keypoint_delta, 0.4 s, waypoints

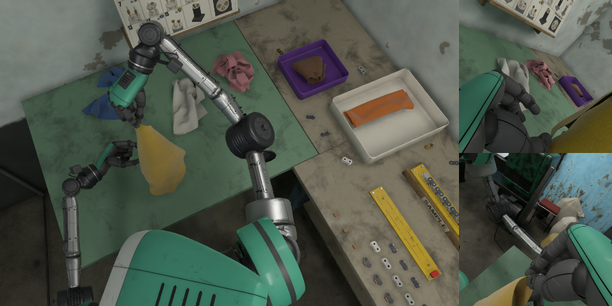R -234 788 417, 3 96 -29, -72 -18 -67, 0, tips 11 43 124, 18 50 125, 6 45 63, -10 43 56, -22 42 51. L -291 1045 441, 97 22 9, 9 -1 -100, 15, tips 15 -26 124, 15 -68 125, 6 -43 74, -10 -41 65, -21 -39 60. Base. Camera 2042, 0 92 39, 100 0 0

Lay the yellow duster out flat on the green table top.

R500500500t505511496i501490496m500500500r500500500l501499500 L542500511499498509499498499t500500500i500500500m500500500r500500499l500500500 B500500500
